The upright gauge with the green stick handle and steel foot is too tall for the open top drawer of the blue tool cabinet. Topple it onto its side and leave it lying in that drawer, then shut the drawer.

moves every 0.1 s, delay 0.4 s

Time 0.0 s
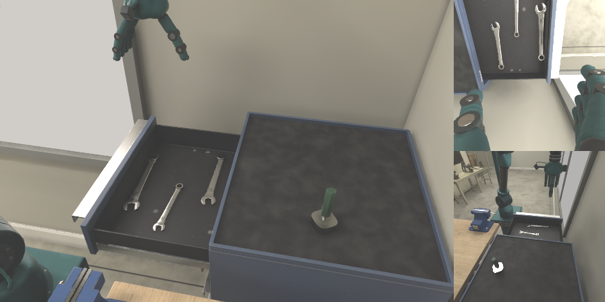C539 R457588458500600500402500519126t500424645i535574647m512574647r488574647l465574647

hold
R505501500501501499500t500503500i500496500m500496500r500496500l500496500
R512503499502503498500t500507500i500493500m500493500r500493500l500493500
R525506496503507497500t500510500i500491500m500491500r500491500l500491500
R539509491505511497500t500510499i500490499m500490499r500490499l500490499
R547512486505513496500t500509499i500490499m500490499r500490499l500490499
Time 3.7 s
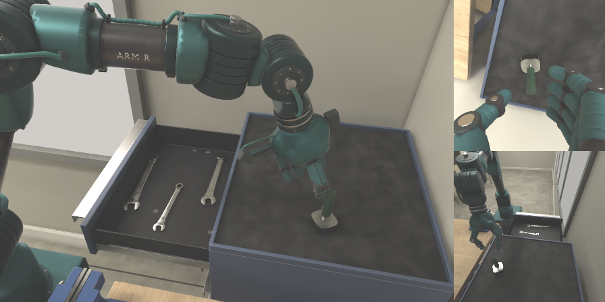C539 R540616378533594508474500597046t500467644i535531647m512531647r488531647l465531647

R510522503t500501500
R506516501t500502500
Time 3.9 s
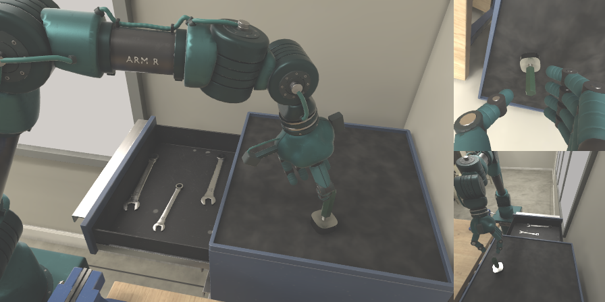C539 R543618380533594508474500597042t500469644i535529647m512529647r488529647l465529647

R503508500t500508498i500496499m500496499r500496499l500496499
Rt500501500i500499500m500499500r500499500l500499500
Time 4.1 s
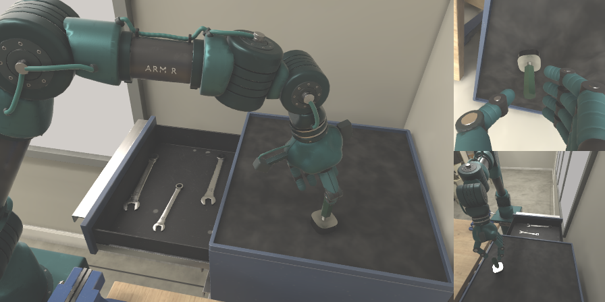C539 R548624381532594508474500597038t500471644i535527647m512527647r488527647l465527647

Rt500506499i500498500m500498500r500498500l500498500
Rt500498501i500501501m500501501r500501501l500501501
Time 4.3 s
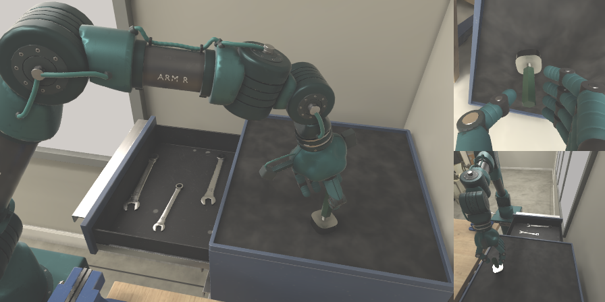C539 R550628382532594508474500597035t500473644i535526647m512526647r488526647l465526647

hold
Rt500501501i500497500m500497500r500497500l500497500
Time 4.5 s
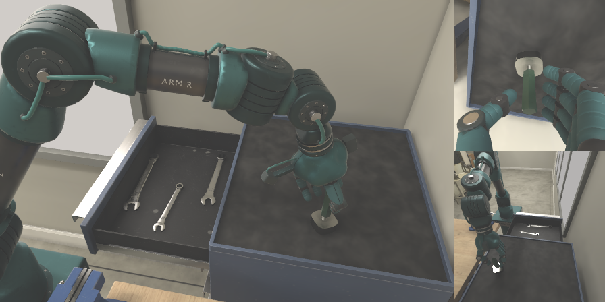C539 R550630382532594508474500597033t500474644i535525646m512525646r488525646l465525646

Rt500504501i500494500m500494500r500494500l500494500
hold
Rt500505500i500495500m500495500r500495500l500495500
Rt500506500i500494500m500494500r500494500l500494500
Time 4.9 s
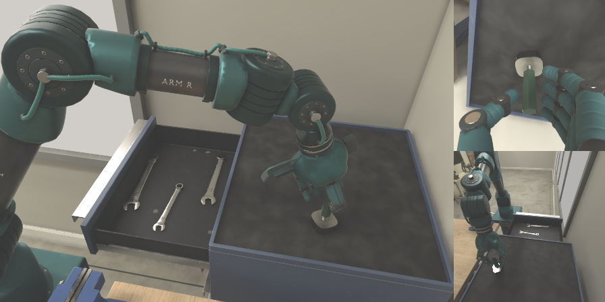C539 R550630382533594508474500597031t500475644i535524647m512524647r488524647l465524647

Rt500506500i500494500m500494500r500494500l500494500
Rt500505500i500494500m500494500r500494500l500494500
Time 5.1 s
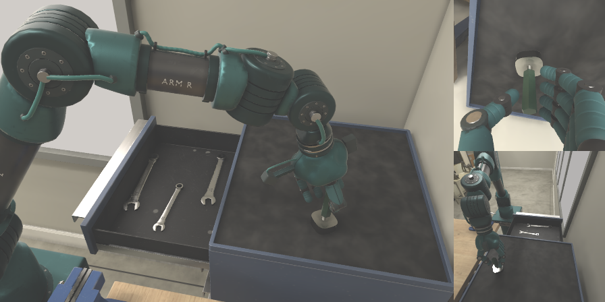C539 R550630382533594508474500597026t500477644i535521647m512521647r488521647l465521647

Rt500500499i500494500m500494500r500494500l500494500
Ri500494500m500499500r500499500l500494500
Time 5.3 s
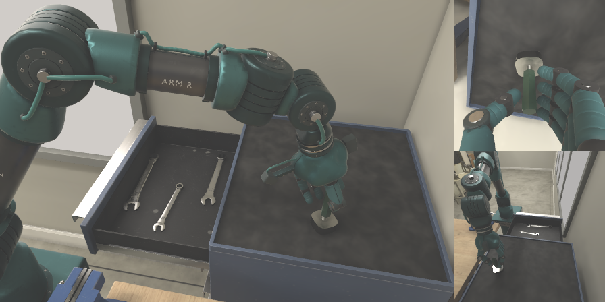C539 R550630382533594508474500597019t500480645i535517647m512517647r488517647l465517647

Rt500500499i500494499m500500499r500500499l500494499
Ri500494500l500494500
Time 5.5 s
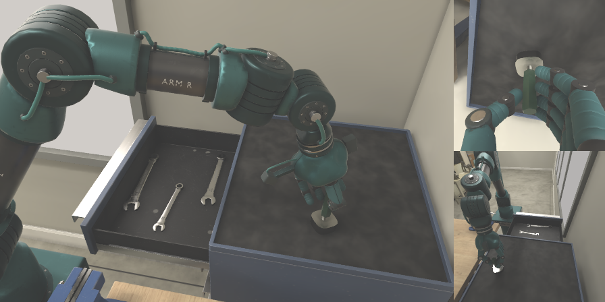C539 R550630382533594508474500597014t500482645i535514647m512515647r488514647l465514647

R500500500t500511496i500497498m500493498r500493498l500497498
Rt500521491i500494496m500488496r500489496l500494496
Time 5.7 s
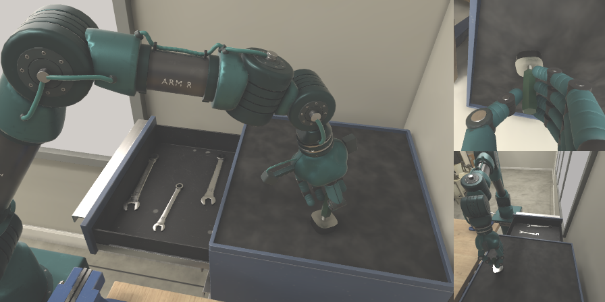C539 R550630382533594509474500597014t500481645i535511647m512514648r488513648l465511647

Rt500528486i500492495m500485495r500486495l500492495
Rr500486495
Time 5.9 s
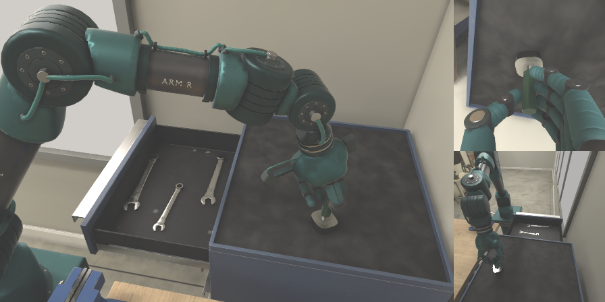C539 R550630382533594509474500597015t500480644i535508647m512514647r488514647l465508647

Rm500484494r500485494
Rt500523488r500483494
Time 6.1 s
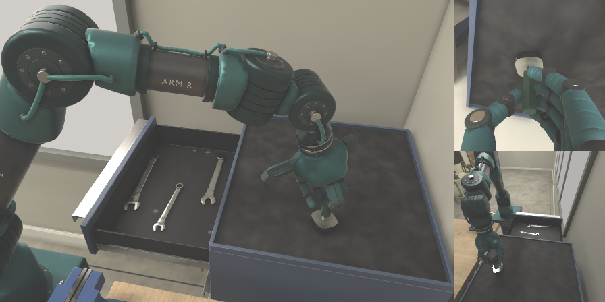C539 R550630382533594509474500597013t500482644i535505646m512513647r488513647l465505646

Rm500483493r500483493
hold
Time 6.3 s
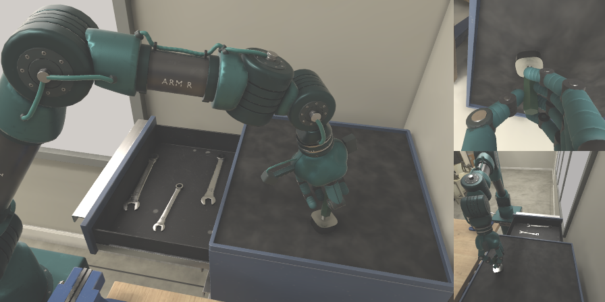C539 R550630382533594509474500597010t500485643i535499642m512514647r488514647l465499642

R500499500500500499500
R500492500
R499483502
R491473510502502500500
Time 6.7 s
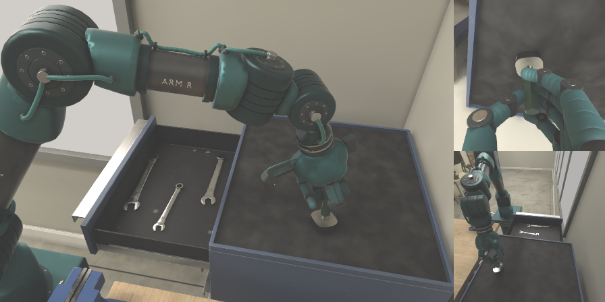C539 R550630382532594509474500597010t500485643i535498642m512514647r488514647l465498642

R480468520504504500500
R469475531506505501500
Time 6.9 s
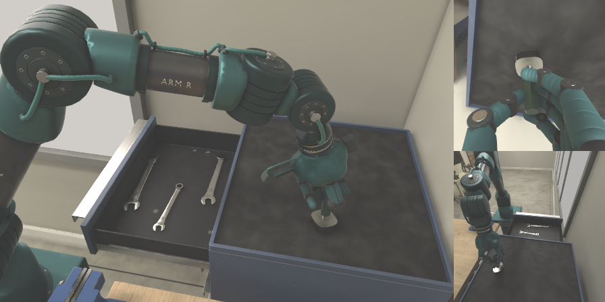C539 R550629382533594509474500597010t500486643i535498642m512514647r488514648l465498642

R464489538507506501500
R461498541508507501500
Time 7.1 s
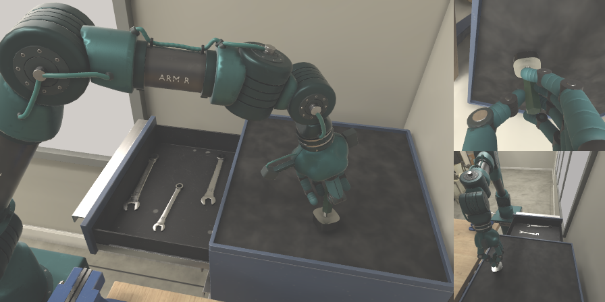C539 R550626383533594509475500597010t500486643i535498642m512514647r488514648l465498642

R460500542509507501500m500482493r500481492
R461501541509506501500
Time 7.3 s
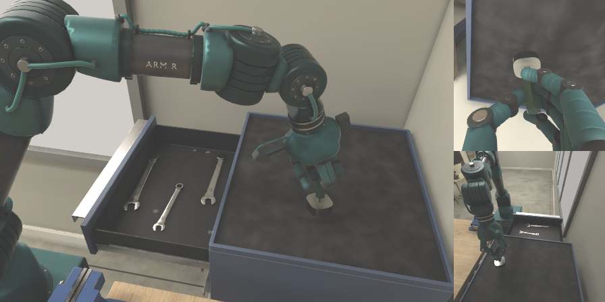C539 R545619388534594511478496597010t500486643i535498642m512514647r488514648l465498642

R462501541509506501500
R461501541509507501500
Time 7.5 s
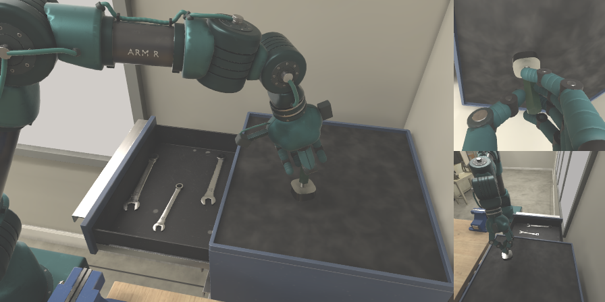C539 R537618396533593514482491598010t500486643i535498642m512514647r488514648l465498642

R460501541509507501500
R461502541508506501500t500521489
